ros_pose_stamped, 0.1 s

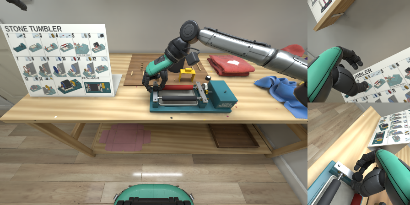R 529 -7 80, 1 -1 -100, -7 100 -1, 23, tips 17 29 124, 24 68 125, 6 67 124, -10 41 63, -21 39 57. L 573 335 354, 48 9 -87, -86 -15 -49, 38, tips 15 -20 125, 24 -73 125, 6 -73 125, -10 -40 66, -21 -39 59. Base. Head 0 34. Camera 200 -1 373, 65 0 -76, 0 -100 0
right_pose: {position: {x: 0.5295, y: -0.0074, z: 0.0799}, orientation: {x: -0.033, y: 0.999, z: -0.004, w: 0.003}}
right_gripper: {position: 0.0234}
right_thumb: {thumb_x: 0.0169, thumb_y: 0.0289, thumb_z: 0.1238}
right_index: {index_x: 0.0236, index_y: 0.0678, index_z: 0.1251}
right_middle: {middle_x: 0.0062, middle_y: 0.0667, middle_z: 0.1244}
right_ring: {ring_x: -0.0103, ring_y: 0.0407, ring_z: 0.0635}
right_little: {little_x: -0.0211, little_y: 0.0395, little_z: 0.0573}
left_pose: {position: {x: 0.5730, y: 0.3346, z: 0.3535}, orientation: {x: -0.742, y: 0.621, z: -0.160, w: 0.198}}
left_gripper: {position: 0.0380}
left_thumb: {thumb_x: 0.0148, thumb_y: -0.0203, thumb_z: 0.1247}
left_index: {index_x: 0.0237, index_y: -0.0734, index_z: 0.1251}
left_middle: {middle_x: 0.0062, middle_y: -0.0733, middle_z: 0.1253}
left_ring: {ring_x: -0.0095, ring_y: -0.0402, ring_z: 0.0664}
left_little: {little_x: -0.0210, little_y: -0.0388, little_z: 0.0592}
base: {forward: 0.0000, left: 0.0000, turn_left: 0.000}
head: {pan: 0.001, tilt: 0.600}

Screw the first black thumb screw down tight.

right_pose: {position: {x: 0.5298, y: -0.0051, z: 0.0805}, orientation: {x: -0.224, y: 0.975, z: 0.001, w: 0.003}}
right_gripper: {position: 0.0246}
right_thumb: {thumb_x: 0.0152, thumb_y: 0.0239, thumb_z: 0.1239}
right_index: {index_x: 0.0236, index_y: 0.0639, index_z: 0.1261}
right_middle: {middle_x: 0.0062, middle_y: 0.0640, middle_z: 0.1257}
right_ring: {ring_x: -0.0104, ring_y: 0.0403, ring_z: 0.0658}
right_little: {little_x: -0.0212, little_y: 0.0390, little_z: 0.0595}
left_pose: {position: {x: 0.5738, y: 0.3354, z: 0.3526}, orientation: {x: -0.742, y: 0.621, z: -0.160, w: 0.197}}
left_gripper: {position: 0.0379}
left_thumb: {thumb_x: 0.0147, thumb_y: -0.0204, thumb_z: 0.1247}
left_middle: {middle_x: 0.0062, middle_y: -0.0736, middle_z: 0.1253}
left_ring: {ring_x: -0.0096, ring_y: -0.0403, ring_z: 0.0664}
left_little: {little_x: -0.0208, little_y: -0.0388, little_z: 0.0592}
base: {forward: 0.0001, left: 0.0000, turn_left: 0.000}
